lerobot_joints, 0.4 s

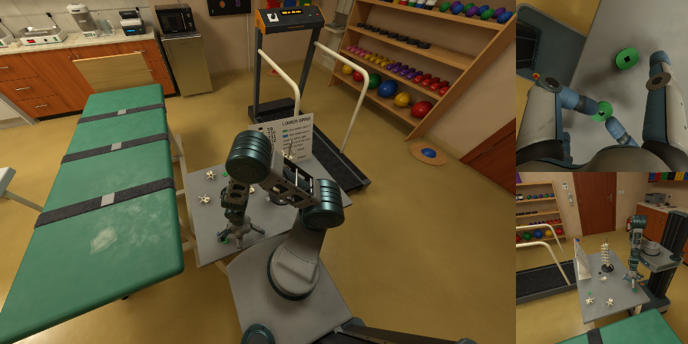R joints 51 -110 44 130 0 5 78, 306 105 24, 0 0 -100, 94 -33 0, 21, tips 0 -19 127, 107 0 151, 0 20 127, -106 0 152. Torso joints 593. Base. Head -22 52. Camera 10 135 858, 58 -23 -78, -37 -93 0
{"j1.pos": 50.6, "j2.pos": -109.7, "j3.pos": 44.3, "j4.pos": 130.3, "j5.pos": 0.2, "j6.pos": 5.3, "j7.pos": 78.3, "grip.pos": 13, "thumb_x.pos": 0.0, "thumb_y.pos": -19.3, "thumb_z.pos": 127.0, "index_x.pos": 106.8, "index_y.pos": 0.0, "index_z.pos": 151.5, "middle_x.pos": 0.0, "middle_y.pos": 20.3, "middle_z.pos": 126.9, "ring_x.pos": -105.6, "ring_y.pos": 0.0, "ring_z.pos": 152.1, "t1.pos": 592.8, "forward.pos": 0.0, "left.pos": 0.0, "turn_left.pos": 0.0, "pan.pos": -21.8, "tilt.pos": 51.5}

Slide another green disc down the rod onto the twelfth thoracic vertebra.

{"j1.pos": 50.6, "j2.pos": -109.7, "j3.pos": 42.6, "j4.pos": 130.9, "j5.pos": 0.2, "j6.pos": 6.3, "j7.pos": 78.4, "grip.pos": 3, "thumb_x.pos": 0.0, "thumb_y.pos": -17.4, "thumb_z.pos": 125.7, "index_x.pos": 102.2, "index_y.pos": 0.0, "index_z.pos": 154.0, "middle_x.pos": 0.0, "middle_y.pos": 18.0, "middle_z.pos": 125.2, "ring_x.pos": -105.0, "ring_y.pos": 0.0, "ring_z.pos": 152.4, "t1.pos": 592.8, "forward.pos": 0.0, "left.pos": 0.0, "turn_left.pos": 0.0, "pan.pos": -21.7, "tilt.pos": 51.5}
